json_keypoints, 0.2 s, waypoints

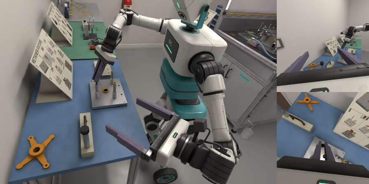R 520 16 165, 36 19 -91, 48 -88 0, 14. L 396 435 344, 73 -68 -7, -68 -73 2, 128. Base. Camera 446 761 709, -17 -75 -64, -99 13 11
{"right": {"points": [477.4, -7.3, 274.9, 512.1, 30.5, 165.2, 528.2, 0.8, 165.2]}, "left": {"points": [308.5, 516.4, 352.1, 346.1, 380.7, 345.1, 446.5, 489.4, 342.1]}, "base": [0.0, 0.0, 0.000]}

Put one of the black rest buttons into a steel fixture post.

{"right": {"points": [477.4, -7.3, 269.0, 515.4, 24.5, 159.2, 524.9, 6.9, 159.2]}, "left": {"points": [308.2, 516.1, 352.0, 346.2, 380.5, 345.1, 446.3, 489.5, 342.1]}}
